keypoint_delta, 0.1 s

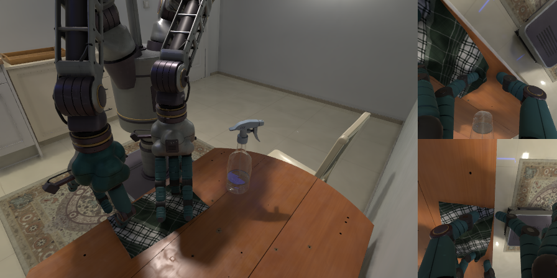R -258 534 455, -1 100 1, -76 -1 65, 44, tips 0 -38 232, 37 164 206, 0 35 234, -37 164 207. L -97 535 593, 0 100 -1, -9 1 100, 49, tips 0 40 232, 37 -161 209, 0 -38 235, -37 -162 208. Camera 1354, 1 53 85, 100 -2 0

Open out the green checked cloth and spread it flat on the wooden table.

R496499503496501503503500497t500500500i500500500m500500501r500500500 L501502503500500496499501507t500498500i500496496m500503500r500498498
